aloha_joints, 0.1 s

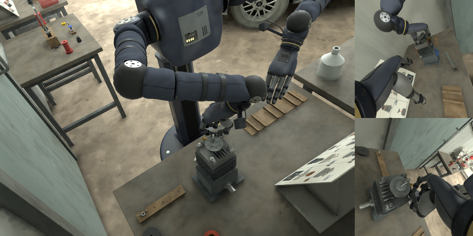R joints 102 24 -112 93 115 -107 -157, 450 -165 205, 0 0 -100, -74 -67 0, 1, tips 14 35 106, 22 57 109, 7 45 70, -10 41 62, -22 41 56. L joints 85 57 -87 126 84 -44 9, 440 76 248, 4 -19 -98, -47 87 -18, 96, tips 15 14 122, 21 -109 123, 4 -109 124, -13 -109 121, -28 -107 100. Torso joints 691. Base. Camera 896 -456 894, -63 25 -74, 52 84 -16
[1.484, 0.993, -1.513, 2.194, 1.460, -0.760, 0.164, 1.00, 0.015, 0.014, 0.122, 0.021, -0.109, 0.123, 0.004, -0.109, 0.124, -0.013, -0.109, 0.121, -0.028, -0.107, 0.100, 1.787, 0.425, -1.963, 1.625, 2.001, -1.862, -2.747, 0.01, 0.014, 0.035, 0.106, 0.022, 0.057, 0.109, 0.007, 0.045, 0.070, -0.010, 0.041, 0.062, -0.022, 0.041, 0.056, 0.691, 0.000, 0.000, 0.000]

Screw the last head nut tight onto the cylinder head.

[1.485, 0.992, -1.513, 2.193, 1.460, -0.760, 0.164, 1.00, 0.015, 0.015, 0.122, 0.021, -0.108, 0.123, 0.004, -0.109, 0.124, -0.013, -0.110, 0.121, -0.028, -0.107, 0.099, 1.787, 0.426, -1.964, 1.622, 2.000, -1.863, -2.750, 0.00, 0.019, 0.040, 0.103, 0.020, 0.052, 0.105, 0.007, 0.045, 0.069, -0.010, 0.041, 0.062, -0.022, 0.041, 0.056, 0.691, 0.000, 0.000, 0.000]
